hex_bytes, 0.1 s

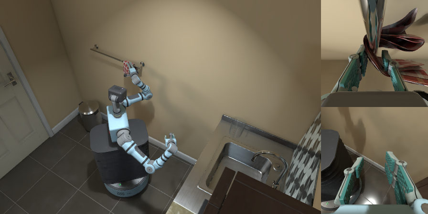R 80 1612 1241, -6 51 86, 100 2 6, 48. L -285 1349 1869, -35 0 94, 0 100 0, 32. Camera 2523, 0 71 70, 100 0 0

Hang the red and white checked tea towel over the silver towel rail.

8008008008008008009AA817820816800800800AC5
